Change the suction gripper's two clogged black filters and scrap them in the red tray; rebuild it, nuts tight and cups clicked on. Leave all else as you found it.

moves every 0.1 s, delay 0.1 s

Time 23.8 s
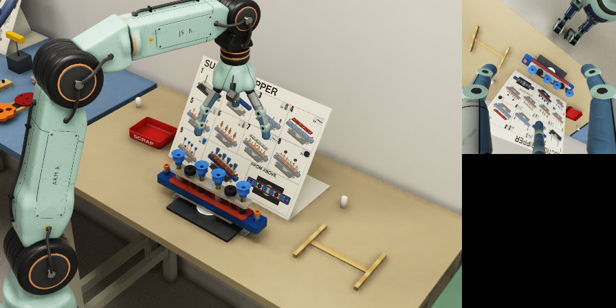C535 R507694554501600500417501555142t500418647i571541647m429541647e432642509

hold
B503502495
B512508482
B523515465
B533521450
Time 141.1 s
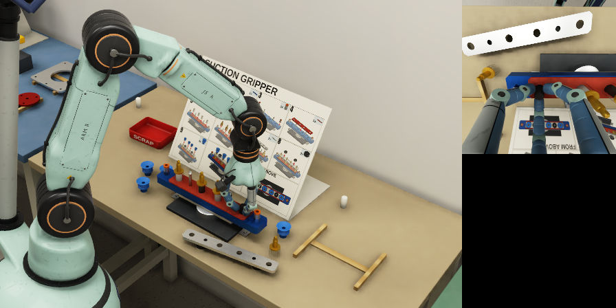C535 R513758559500600500462500592014t500485647i513508647m487508647e445643544

Rt500509495i488493492m511493493
Ri489493493
Ri489494494m510494495
hold
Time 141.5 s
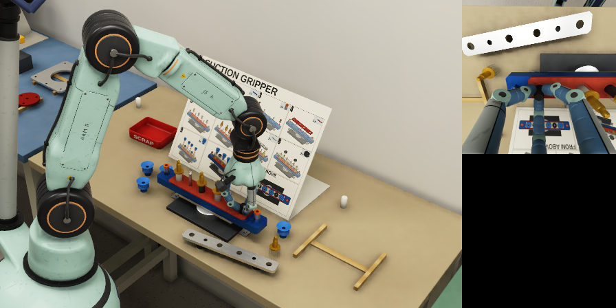C535 R513758559500600500462500592011t500487646i512507646m488507646e445643544

hold
R500489500
R499477501
R496465506
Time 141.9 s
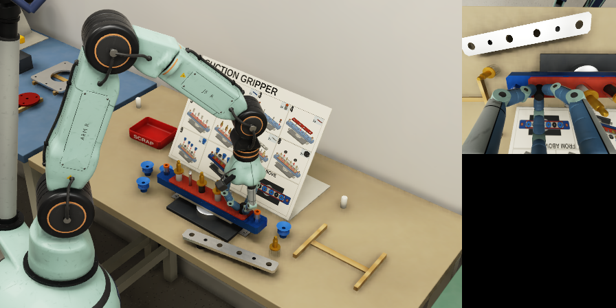C535 R513756559500600500462500592011t500487646i512507646m488507646e444643543

R491458512
R486459521i489493494m511494494
R480465529t500510495i488492493m513493493
R475475535t500511495i486491492m514492492
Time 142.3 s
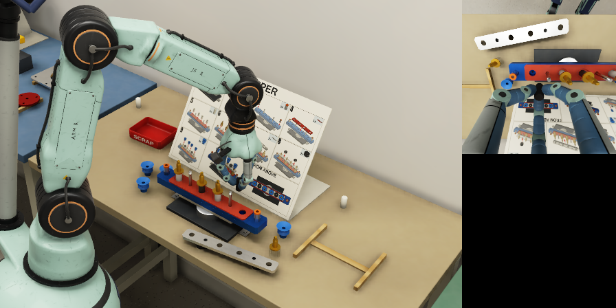C535 R510739564501600500462500592011t500487646i512507646m488507646e434640541

R473483540t500512494i485491491m515492491
R471491543m514492491
R471497543
R470502543
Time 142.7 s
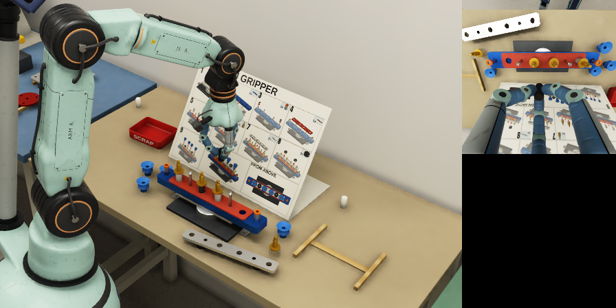C535 R499731581501600499462501592010t500487646i512507646m489507646e429638539

R470505544
R470507544
R471509544
R471512543
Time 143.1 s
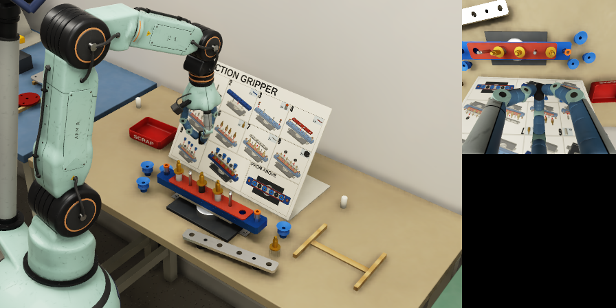C535 R486732600501600499462501592010t500487646i512507646m489506646e430639540

R471513543
R471514543
R471516542
R472517542
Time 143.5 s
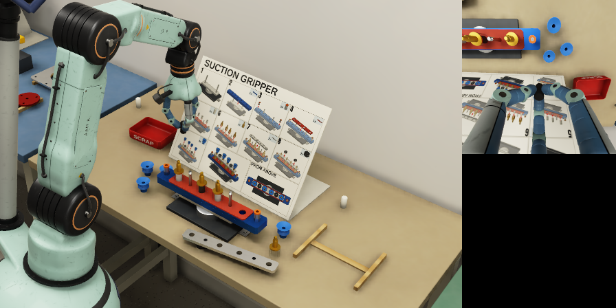C535 R474737618500600500462501592010t500487646i512507646m489506646e435641549

R472518542
R472519541500499500500
R472520541
R472521542
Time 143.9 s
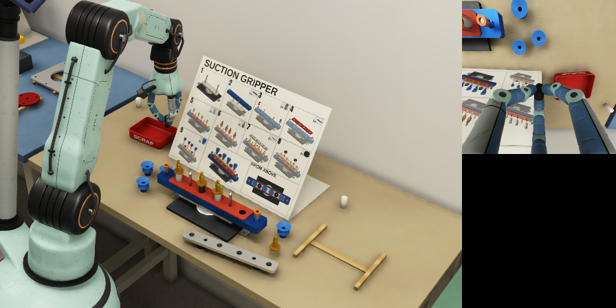C535 R462744636501600499461501592010t500487646i512507646m489506646e437645562

R472521541
R473522539
R475522536
R482519528
